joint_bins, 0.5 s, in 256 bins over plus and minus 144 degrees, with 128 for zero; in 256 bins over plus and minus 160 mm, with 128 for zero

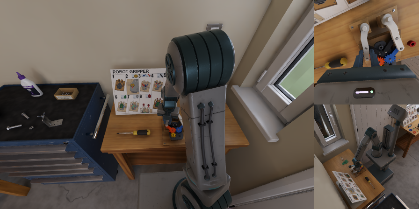R joints -29 20 -22 129 13 34 13, 431 65 73, 0 0 -100, -26 -96 0, 18. Torso joints 521. Base. Camera 4 146 682, 68 -3 -73, -5 -100 0

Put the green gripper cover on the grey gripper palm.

128 127 128 128 127 129 129 43 128 128 128 128
